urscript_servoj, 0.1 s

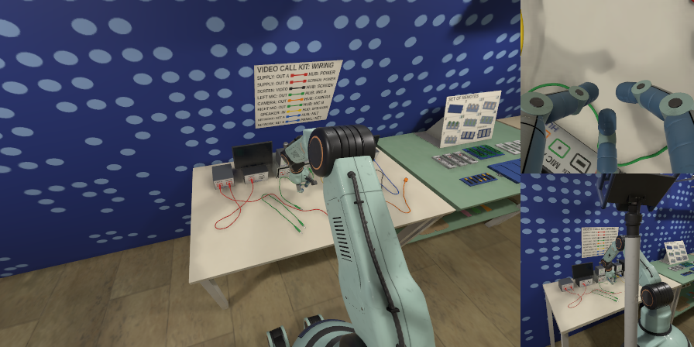R joints 7 45 82 -30 43 -71, 577 -164 66, 5 -37 -93, 8 93 -36, 20, tips 0 -18 147, 16 9 147, -16 9 147. Torso joints 277. Base. Head -14 44. Camera 52 190 731, 70 -17 -69, -24 -97 0
servoj([0.1211, 0.7928, 1.4266, -0.5230, 0.7582, -1.2426])
rq_move(219)
set_thumb([0.000, -0.018, 0.147])
set_index([0.016, 0.009, 0.147])
set_middle([-0.016, 0.009, 0.147])
set_torso([0.277])
set_base([0.000, 0.000, 0.0000])
set_head([-0.2442, 0.7670])

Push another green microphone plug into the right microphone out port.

servoj([0.0756, 0.8643, 1.2876, -0.4870, 1.0003, -1.0032])
set_index([0.015, 0.009, 0.147])
set_base([0.000, 0.000, 0.0002])
